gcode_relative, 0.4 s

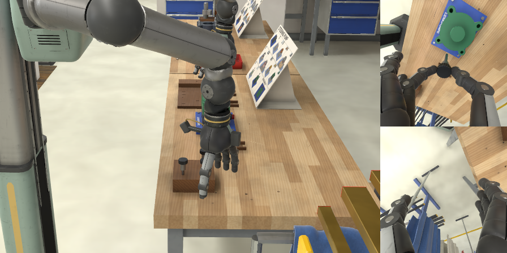R 476 -336 190, 1 3 -100, 43 90 3, 122, tips 0 -71 144, 23 69 147, 0 69 147, -23 69 147. L 510 347 232, -10 -4 -99, 92 39 -11, 22, tips 0 22 145, 23 -77 145, 0 -18 147, -23 -78 145. Base. Camera 415 -1407 806, 0 91 -41, 100 1 1

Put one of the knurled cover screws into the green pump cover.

T1 G91 G1 X0.0 Y0.4 Z0.1 A0.0 B0.0 C0.0 S122.4
T2 G91 G1 X29.2 Y81.3 Z7.1 A-0.1 B-0.1 C0.0 S7.2
